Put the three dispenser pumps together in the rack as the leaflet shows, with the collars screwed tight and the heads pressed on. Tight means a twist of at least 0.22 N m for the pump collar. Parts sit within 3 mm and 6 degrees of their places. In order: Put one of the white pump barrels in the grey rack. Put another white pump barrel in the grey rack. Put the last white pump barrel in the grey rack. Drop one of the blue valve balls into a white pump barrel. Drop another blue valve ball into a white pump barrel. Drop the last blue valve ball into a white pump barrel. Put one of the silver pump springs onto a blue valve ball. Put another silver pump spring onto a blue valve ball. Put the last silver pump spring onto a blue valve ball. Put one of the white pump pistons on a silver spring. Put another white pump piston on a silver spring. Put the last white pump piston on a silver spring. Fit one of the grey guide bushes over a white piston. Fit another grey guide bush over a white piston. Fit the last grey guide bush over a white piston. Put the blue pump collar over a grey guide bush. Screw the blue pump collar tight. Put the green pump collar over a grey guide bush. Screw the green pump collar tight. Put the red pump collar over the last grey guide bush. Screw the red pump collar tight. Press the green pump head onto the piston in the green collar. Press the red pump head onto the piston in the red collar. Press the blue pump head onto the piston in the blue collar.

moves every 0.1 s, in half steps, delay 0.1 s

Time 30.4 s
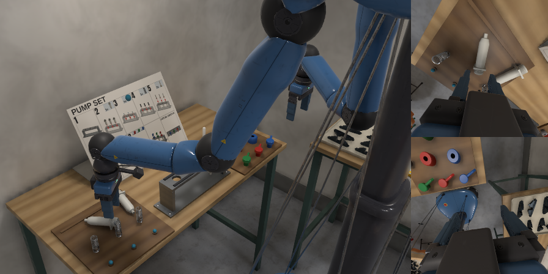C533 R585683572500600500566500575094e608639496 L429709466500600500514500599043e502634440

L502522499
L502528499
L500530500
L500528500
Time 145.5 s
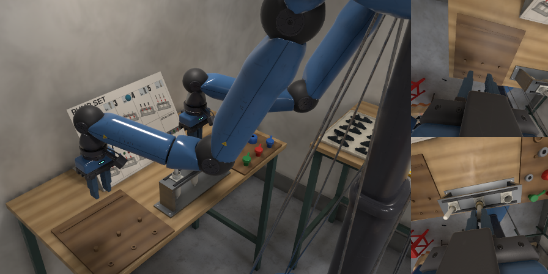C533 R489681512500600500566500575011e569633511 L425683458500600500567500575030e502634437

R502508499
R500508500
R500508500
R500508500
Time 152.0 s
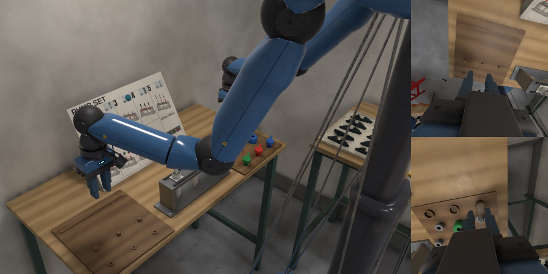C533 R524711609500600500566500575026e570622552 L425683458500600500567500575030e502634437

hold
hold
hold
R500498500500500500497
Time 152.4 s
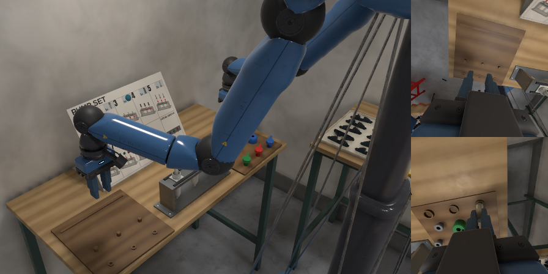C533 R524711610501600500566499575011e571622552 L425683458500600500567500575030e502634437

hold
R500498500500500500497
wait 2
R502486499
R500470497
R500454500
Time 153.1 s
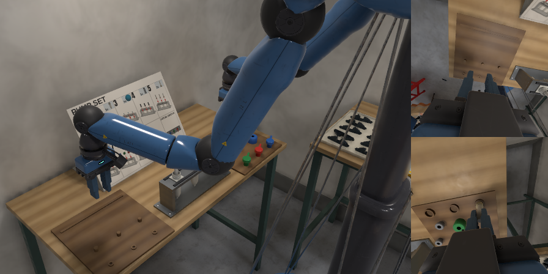C533 R524708609501600500566499575011e572624550 L425683458500600500567500575030e502634437

R500440500
R501426502
R502418496
R493430473
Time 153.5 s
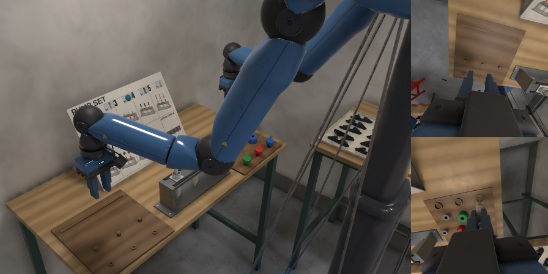C533 R524692609500600501566499575011e574626547 L425683458500600500567500575030e502634437

R481452444
R475472424
R473484416
R473490413
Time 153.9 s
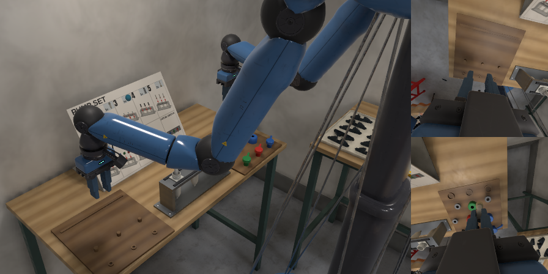C533 R519685594500600501566499575011e576631538 L425683458500600500567500575030e502634437

R475490414
R473490416
R473488416
R474486417
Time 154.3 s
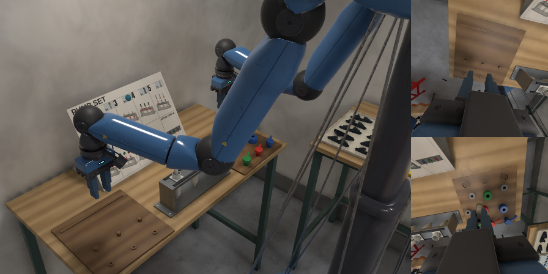C533 R513682576501600501566499575011e578634529 L425683458500600500567500575030e502634437

R474486417
R472488414
R473488413
R476488413
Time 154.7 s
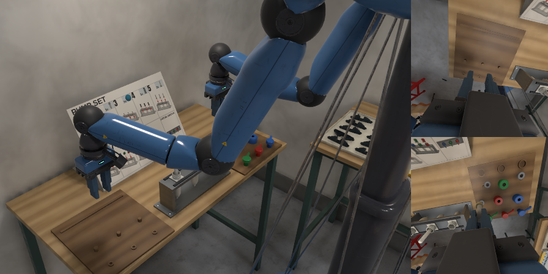C533 R507679557501600501566499575011e578635522 L425683458500600500567500575030e502634437

R480488415
R484492420
R490498428
R494500438
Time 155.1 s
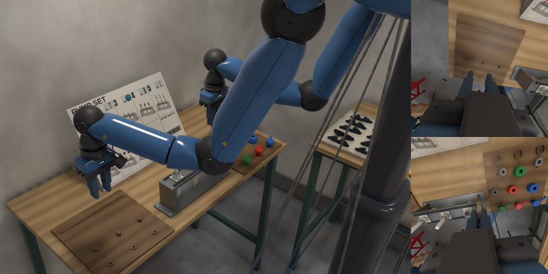C533 R504678539501600501566499575011e579636517 L425683458500600500567500575030e502634437

R498500447
R499502458
R498506467
R497512480
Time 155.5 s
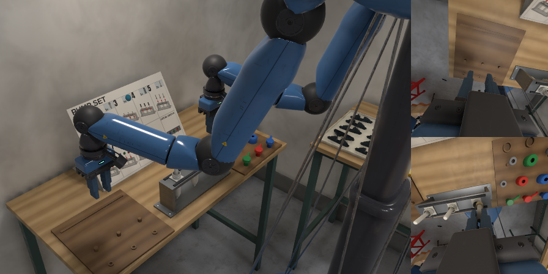C533 R504678529501600501566499575011e580636515 L425683458500600500567500575030e502634437

R499514491
R500508497
hold
hold
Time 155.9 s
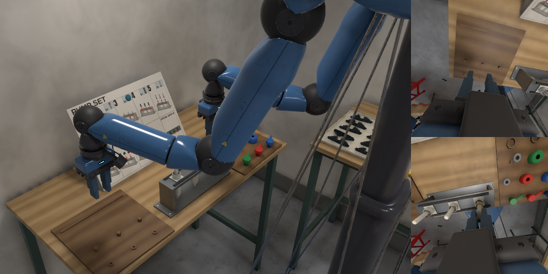C533 R503680528501600500566499575011e581637514 L425683458500600500567500575030e502634437

R500500500
R500502500
R499502498
R500504497
R500506497
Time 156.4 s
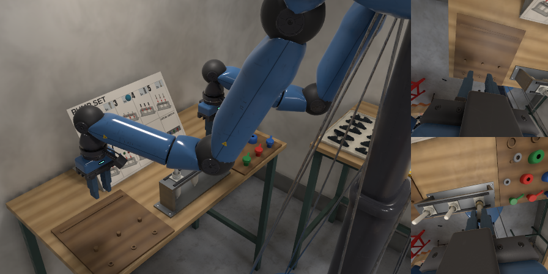C533 R503681528501600500566499575011e581637514 L425683458500600500567500575030e502634437

R502508499
R500508500
R500508500
R500506500
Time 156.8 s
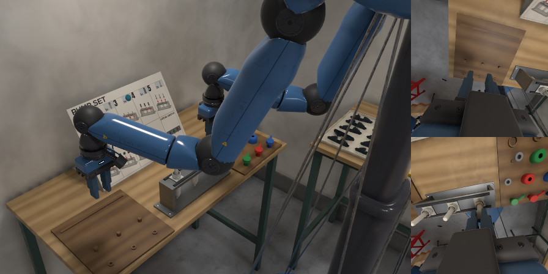C533 R503683528500600500566499575011e581637514 L425683458500600500567500575030e502634437

R502508499
R500508500
R500508500
R500508500
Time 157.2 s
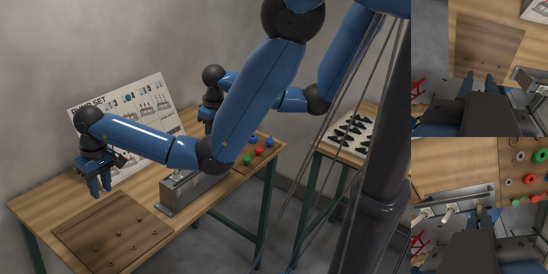C533 R503685528501600500566499575011e581637514 L425683458500600500567500575030e502634437

R500508500
R500506500
R500506500
R502508499
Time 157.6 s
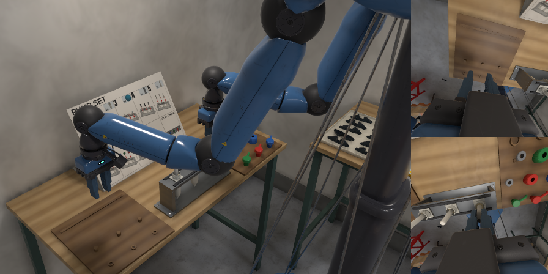C533 R503686528501600500566499575011e581637514 L425683458500600500567500575030e502634437

R500508500
R500506500
R500504500
hold
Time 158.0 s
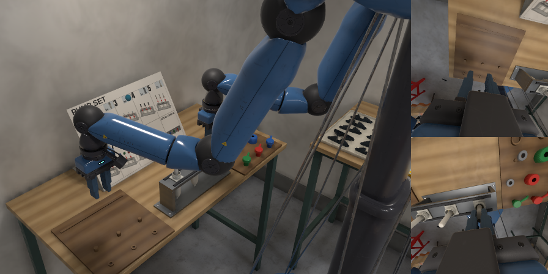C533 R503688528501600500566499575011e582637514 L425683458500600500567500575030e502634437

R500502500
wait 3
R502500499500500500515
hold
hold
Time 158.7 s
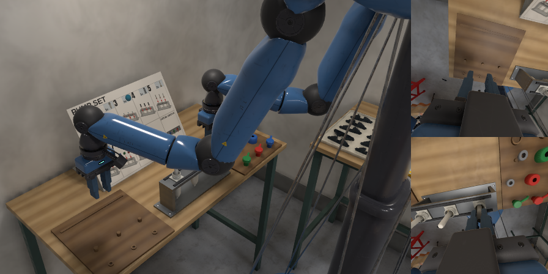C533 R503688528501600500566499575011e582637514 L425683458500600500567500575030e502634437

hold
hold
hold
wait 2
R500486500 L498504504
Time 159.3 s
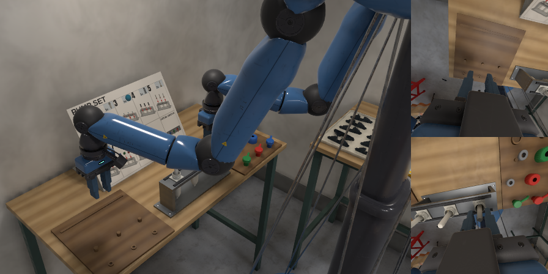C533 R503688528501600500566499575026e582637514 L425683458500600500567500575030e502634437

R500470503 L494508509
R502456506 L491514511
R507454512500500500513 L489518515
R520472537 L486520518
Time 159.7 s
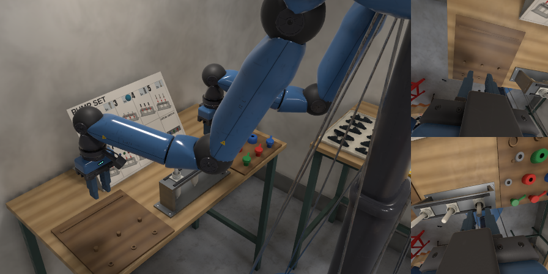C533 R504681528500600500566500575026e581637514 L424686460500600500567500575030e500633439

R533498565 L486522518
R540512575 L487522519
R543514575 L485522521
R543516575 L485522521
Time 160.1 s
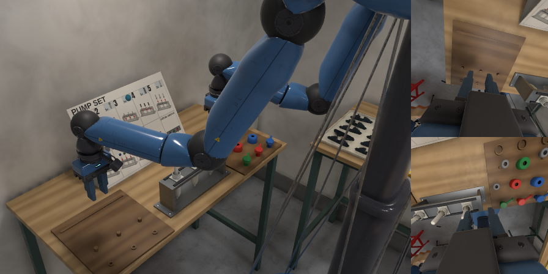C533 R511681542500600500566500575039e586638517 L421691464500600500567500575030e496631441

R539522570 L487522519
R525544548 L489524518
R512568523 L486524518
R505580506 L484524519
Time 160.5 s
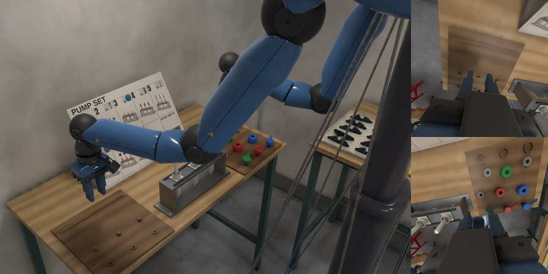C533 R518689555500600500566500575039e588638518 L418696469500600500567500575030e492629443

R501582502 L484524519
R500576497 L484524519
R500570497 L486524518
R500560497 L489520515
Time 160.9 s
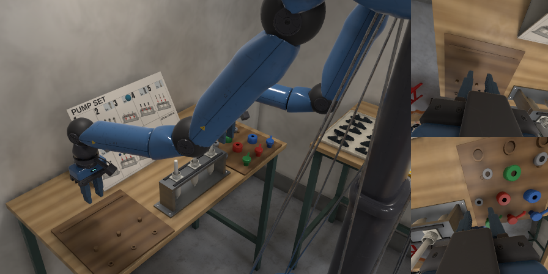C533 R518706555501600500566499575039e588638519 L414702473500600500567500575030e486625446

R500552500 L489516513
R500542500 L489514513
R500534500 L493512510
R500526500 L493508508
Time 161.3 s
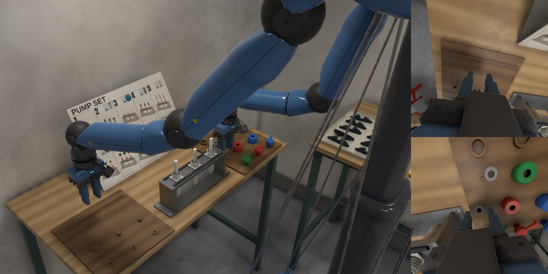C533 R518717555501600500566499575039e586637520 L412706476500600500567500575030e482621449

R500518500 L496506505
R500510500
hold
L502500499
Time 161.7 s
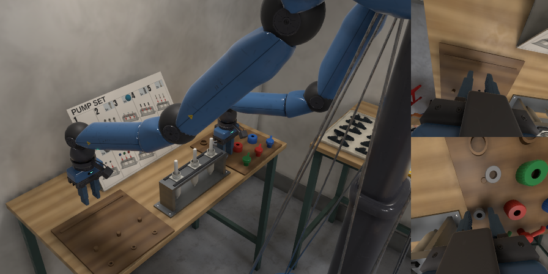C533 R518721555501600500566499575039e585637520 L411707477500600500567500575030e481620449

hold
R500498500500500500484
hold
hold
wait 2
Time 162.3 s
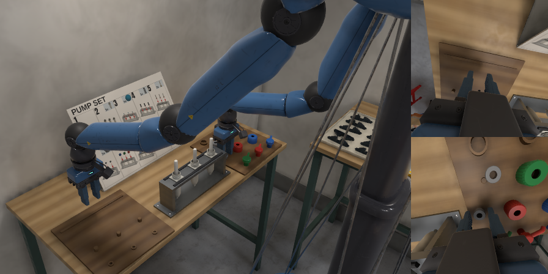C533 R518721555500600500566499575029e585637520 L411707477500600500567500575030e481620449

hold
hold
R500500500500500500494
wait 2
R500486500
R500470500
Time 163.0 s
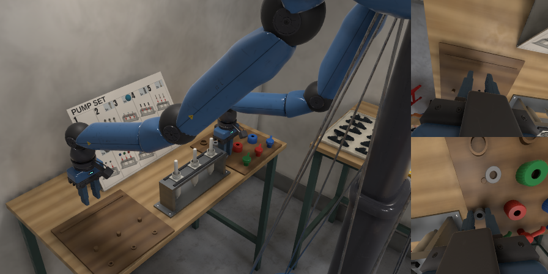C533 R518720555500600500566500575027e585637520 L411707477500600500567500575030e481620449

R500454500
R502442499
R502426499
R500416500
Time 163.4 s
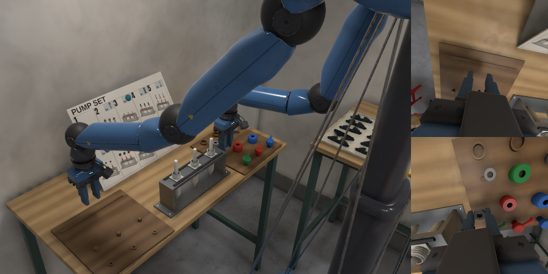C533 R518707555500600501566500575027e588638518 L411707477500600500567500575030e481620449

R500412500
R500412500
R495414494
R487420482
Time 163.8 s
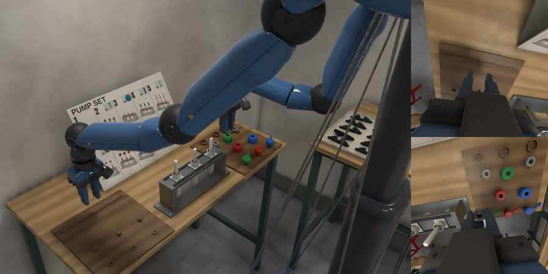C533 R517688555500600501566500575027e588638518 L411707477500600500567500575030e481620449

R474444454
R462470431
R461484427
R466488433
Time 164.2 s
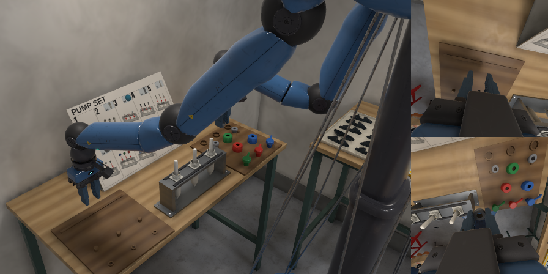C533 R510679542501600501566499575027e584637517 L411707477500600500567500575030e481620449

R472490441
R476492453
R480494463
R482496469
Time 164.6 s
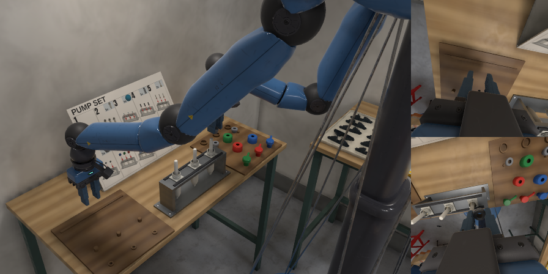C533 R505677531501600501566499575027e581637515 L411707477500600500567500575030e481620449

R488502477
R494508485
R497506492
hold
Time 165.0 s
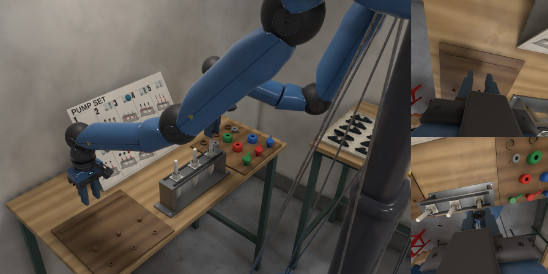C533 R503678528501600500566499575027e580636514 L411707477500600500567500575030e481620449

hold
hold
R501500502
R501502502
R504506502
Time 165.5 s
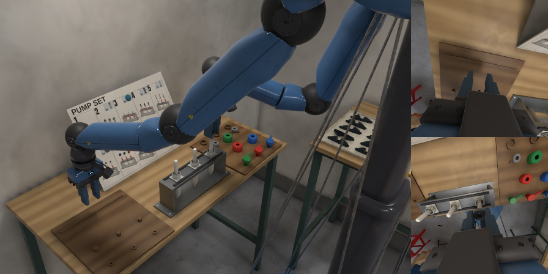C533 R503679528500600500566500575027e580636514 L411707477500600500567500575030e481620449

R504510502
R503512500
R502512499
R502510499
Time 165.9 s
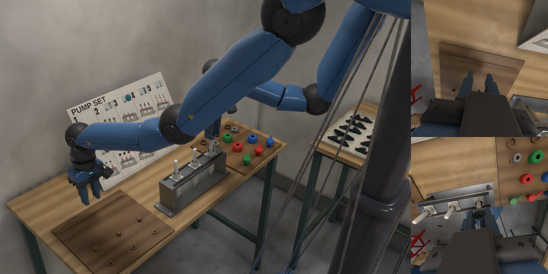C533 R504681528500600500566499575027e581637514 L411707477500600500567500575030e481620449

R502510499
R500510500
R500510500
R500510500
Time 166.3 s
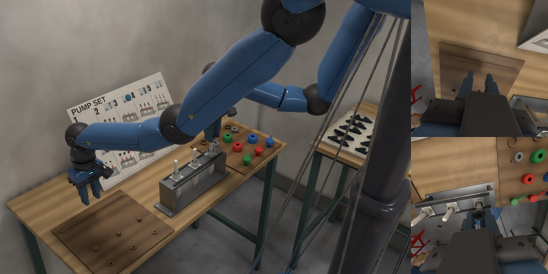C533 R503683528500600500566499575027e581637514 L411707477500600500567500575030e481620449

R500510500
R500510500
R500510500
R502512499
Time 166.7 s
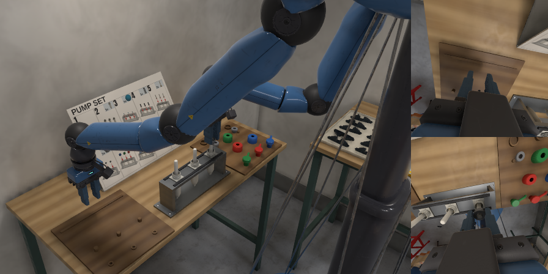C533 R503686528500600500566499575027e582637514 L411707477500600500567500575030e481620449

R503512500
R503510500
R500510500
R500510500
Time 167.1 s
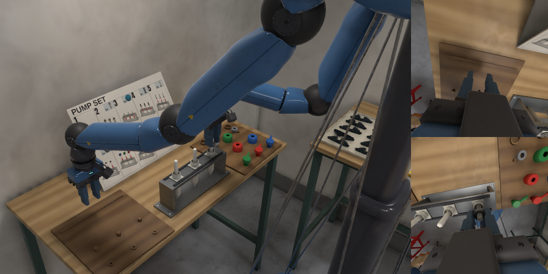C533 R504688528501600500566499575027e582637514 L411707477500600500567500575030e481620449

R500510500
R500510500
R500510500
R501510502
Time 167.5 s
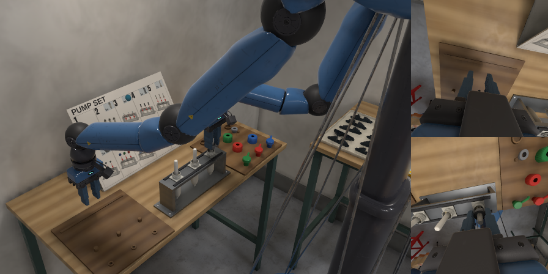C533 R504691528500600500566499575027e582637514 L411707477500600500567500575030e481620449

R501510502
R500510500
R499510498
R500510497
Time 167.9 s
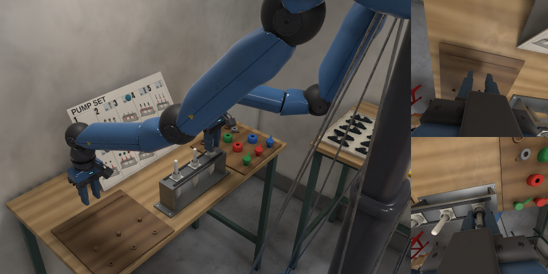C533 R504693528500600500566499575027e582637514 L411707477500600500567500575030e481620449

R500510500
R500510500
R500506500
R500500500
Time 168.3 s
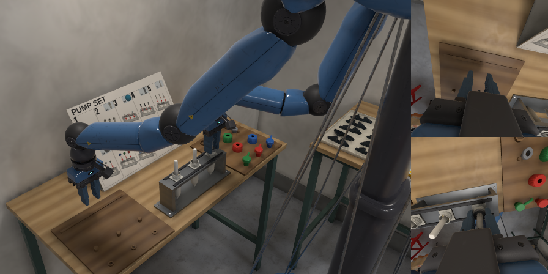C533 R504695528500600500566500575027e582637514 L411707477500600500567500575030e481620449

hold
R500500500
hold
hold
hold
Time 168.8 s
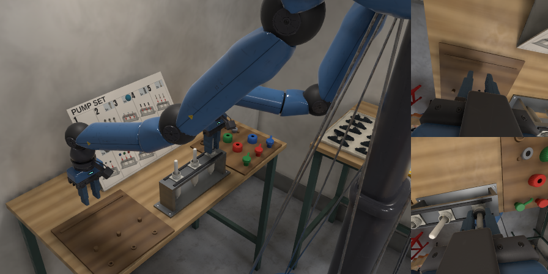C533 R504695528500600500566500575027e582637514 L411707477500600500567500575030e481620449

R503500500500500500514
R503500500500500500512
hold
R500500500
hold
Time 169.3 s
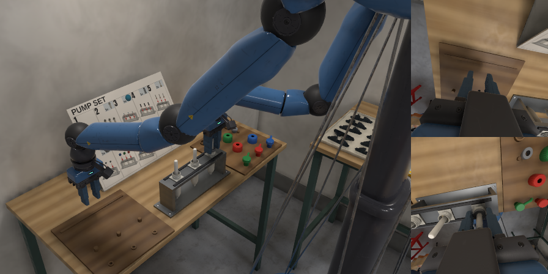C533 R504695528500600500566500575041e583637514 L411707477500600500567500575030e481620449

hold
hold
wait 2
R500486500
R500472500
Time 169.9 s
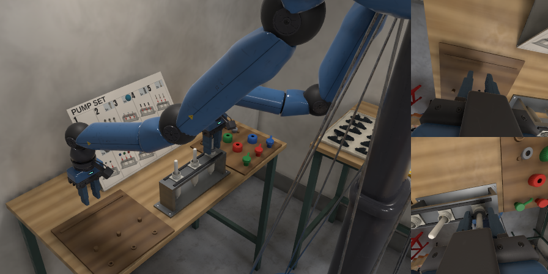C533 R504694528500600500566499575039e583637514 L411707477500600500567500575030e481620449

R503458500
R502450503
R502444516
R504446532
